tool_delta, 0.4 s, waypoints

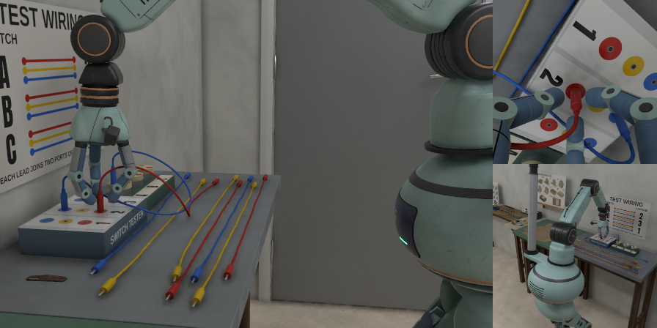R -243 232 816, -5 100 1, -100 -5 5, 24, tips 0 -20 147, 17 10 146, -17 10 146. Base. Camera 308, 0 22 98, 100 0 0

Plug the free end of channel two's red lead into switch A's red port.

R498502459500501500500t500500500i500500500m500500500 B499500500
